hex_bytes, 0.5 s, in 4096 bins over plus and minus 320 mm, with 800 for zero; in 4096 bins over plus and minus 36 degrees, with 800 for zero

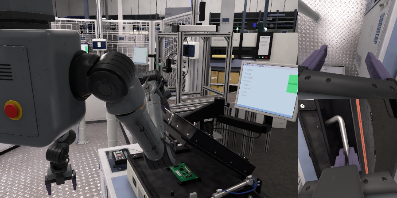R 82 363 1117, 33 83 45, 82 -49 30, 11. L -389 672 920, -8 97 24, 95 0 32, 94. Base. Camera 924, 0 27 96, 100 0 0

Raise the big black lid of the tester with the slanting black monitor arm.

81BAE57AB7D480B7F6FFF800800800800800800000800800800
